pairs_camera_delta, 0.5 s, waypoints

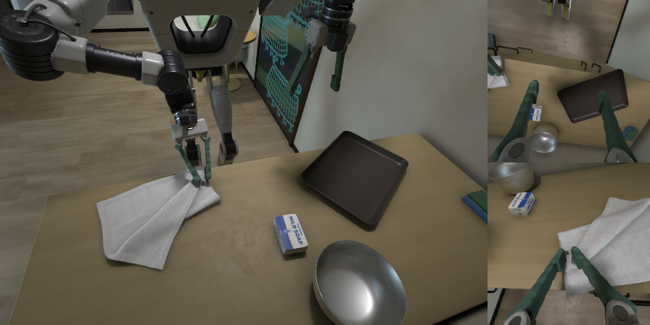R -120 41 680, 27 96 1, -91 26 -32, 12. L 190 -204 639, -7 68 73, 96 -17 24, 124. Camera 1429, 7 -68 -73

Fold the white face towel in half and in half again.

R: position x=+1 y=-11 z=-13 rotation rx=+0.0 ry=+0.0 rz=+0.1 grip=+17 | L: position x=+0 y=+0 z=+0
